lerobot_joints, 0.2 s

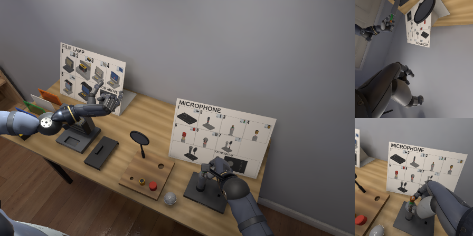R joints 28 57 -47 109 51 -44 54, 516 -194 989, -3 48 -87, 100 1 -3, 1, tips 16 35 124, 16 59 126, 7 45 63, -10 43 56, -22 42 51. L joints 63 72 -87 127 -51 -27 4, 558 200 1222, 95 0 31, -12 92 36, 39, tips 16 -10 124, 15 -84 125, 6 -43 74, -10 -40 66, -22 -40 59. Torso joints 843. Camera 136 -241 1776, 57 25 -78, 41 -91 1
{"right_j1.pos": 28.0, "right_j2.pos": 56.8, "right_j3.pos": -46.9, "right_j4.pos": 109.5, "right_j5.pos": 51.1, "right_j6.pos": -43.7, "right_j7.pos": 53.9, "right_grip.pos": 2, "right_thumb_x.pos": 15.8, "right_thumb_y.pos": 35.3, "right_thumb_z.pos": 123.5, "right_index_x.pos": 15.7, "right_index_y.pos": 58.6, "right_index_z.pos": 125.6, "right_middle_x.pos": 6.9, "right_middle_y.pos": 45.0, "right_middle_z.pos": 62.7, "right_ring_x.pos": -9.8, "right_ring_y.pos": 42.9, "right_ring_z.pos": 55.9, "right_little_x.pos": -22.3, "right_little_y.pos": 42.3, "right_little_z.pos": 50.6, "left_j1.pos": 62.8, "left_j2.pos": 72.1, "left_j3.pos": -87.0, "left_j4.pos": 127.1, "left_j5.pos": -50.9, "left_j6.pos": -27.4, "left_j7.pos": 4.1, "left_grip.pos": 40, "left_thumb_x.pos": 15.5, "left_thumb_y.pos": -9.8, "left_thumb_z.pos": 124.3, "left_index_x.pos": 14.8, "left_index_y.pos": -83.8, "left_index_z.pos": 124.9, "left_middle_x.pos": 6.4, "left_middle_y.pos": -43.2, "left_middle_z.pos": 73.9, "left_ring_x.pos": -9.8, "left_ring_y.pos": -39.9, "left_ring_z.pos": 65.7, "left_little_x.pos": -21.8, "left_little_y.pos": -39.6, "left_little_z.pos": 59.4, "t1.pos": 843.3}

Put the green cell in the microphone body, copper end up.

{"right_j1.pos": 27.7, "right_j2.pos": 56.5, "right_j3.pos": -47.1, "right_j4.pos": 108.9, "right_j5.pos": 50.8, "right_j6.pos": -43.1, "right_j7.pos": 53.7, "right_grip.pos": 0, "right_thumb_x.pos": 16.4, "right_thumb_y.pos": 47.6, "right_thumb_z.pos": 119.5, "right_index_x.pos": 17.9, "right_index_y.pos": 43.9, "right_index_z.pos": 120.4, "right_middle_x.pos": 6.9, "right_middle_y.pos": 45.0, "right_middle_z.pos": 63.4, "right_ring_x.pos": -9.9, "right_ring_y.pos": 43.0, "right_ring_z.pos": 56.0, "right_little_x.pos": -21.8, "right_little_y.pos": 41.9, "right_little_z.pos": 51.0, "left_j1.pos": 62.8, "left_j2.pos": 72.0, "left_j3.pos": -87.0, "left_j4.pos": 127.1, "left_j5.pos": -50.9, "left_j6.pos": -27.4, "left_j7.pos": 4.1, "left_grip.pos": 40, "left_thumb_x.pos": 15.8, "left_thumb_y.pos": -9.7, "left_thumb_z.pos": 124.3, "left_index_x.pos": 14.8, "left_index_y.pos": -83.7, "left_index_z.pos": 124.9, "left_middle_x.pos": 6.4, "left_middle_y.pos": -43.2, "left_middle_z.pos": 74.0, "left_ring_x.pos": -9.8, "left_ring_y.pos": -40.4, "left_ring_z.pos": 65.6, "left_little_x.pos": -21.6, "left_little_y.pos": -39.6, "left_little_z.pos": 59.5, "t1.pos": 843.3}
